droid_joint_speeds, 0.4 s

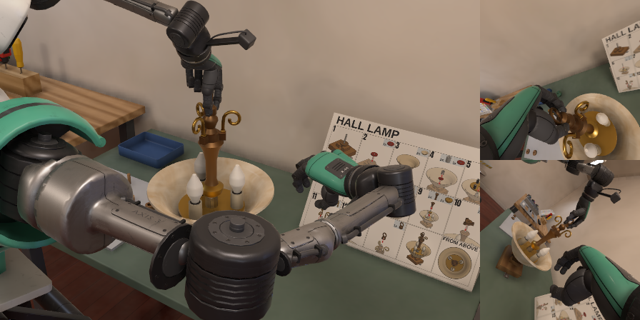R joints 81 83 -81 85 160 -69 -109, 491 -340 992, 34 47 -81, 0 86 50, 28, tips 15 25 124, 24 68 125, 6 69 125, -10 40 66, -21 39 60. L joints 137 -2 -111 84 97 -90 112, 492 -69 1084, 1 0 -100, -82 -57 -1, 19, tips 15 -29 124, 23 -62 126, 6 -63 125, -10 -40 64, -21 -39 58. Torso joints 239. Base. Camera -200 -813 1504, 64 61 -47, 69 -72 1

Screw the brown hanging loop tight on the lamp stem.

[0.00, 0.00, 0.00, 0.00, 0.00, 0.00, 0.00, 0.70, 0.000, 0.000, 0.000, 0.000, 0.000, 0.000, 0.000, 0.000, 0.000, 0.000, 0.000, 0.000, 0.000, 0.000, 0.000, -0.01, 0.05, 0.02, 0.05, -0.03, 0.05, -0.09, 0.98, 0.003, -0.011, -0.009, -0.001, 0.008, -0.006, -0.002, 0.007, -0.005, 0.000, 0.000, -0.006, 0.000, -0.003, -0.004, 0.000, 0.000, 0.000, 0.000]
